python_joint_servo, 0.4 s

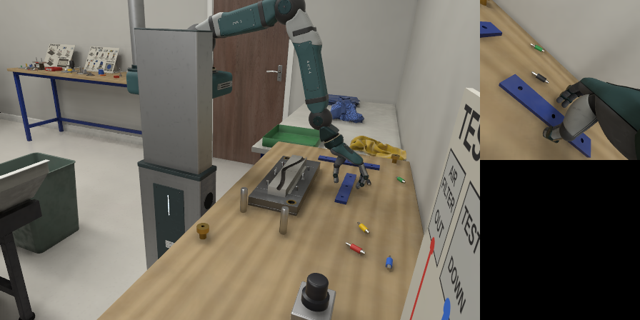R joints 90 65 98 -21 0, 77 -575 26, 0 -1 -100, 0 -100 1, 57, tips 15 11 125, 21 83 126, 4 83 125. Torso joints 850. Base. Camera -1011 -670 490, 85 39 -36, 43 -90 4
arm.servo_j([1.568, 1.133, 1.719, -0.363, 0.003])
arm.gripper.move(0.057)
arm.move_thumb(0.015, 0.011, 0.125)
arm.move_index(0.021, 0.083, 0.126)
arm.move_middle(0.004, 0.083, 0.125)
torso.move(0.850)
base.move(0.000, 0.000, 0.000)

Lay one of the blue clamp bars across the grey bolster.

arm.servo_j([1.570, 1.162, 1.700, -0.375, 0.002])
arm.move_thumb(0.015, 0.011, 0.124)
arm.move_index(0.021, 0.083, 0.125)
